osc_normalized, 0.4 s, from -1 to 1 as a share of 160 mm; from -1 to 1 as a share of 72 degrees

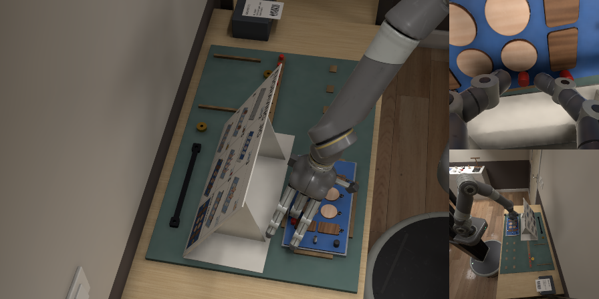R 430 308 53, 20 4 -98, -3 100 3, 26, tips 0 -27 175, 30 122 160, 0 22 178, -30 122 160. Base. Camera 86 1221 1487, 32 -53 -78, -88 -47 -4

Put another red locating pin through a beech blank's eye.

[0.002, -0.003, 0.099, 0.000, 0.000, 0.000, 0.70, 0.000, 0.021, 0.002, 0.000, 0.014, -0.009, 0.000, 0.000, 0.000, 0.000, 0.000, 0.000, 0.000, 0.000, 0.000]
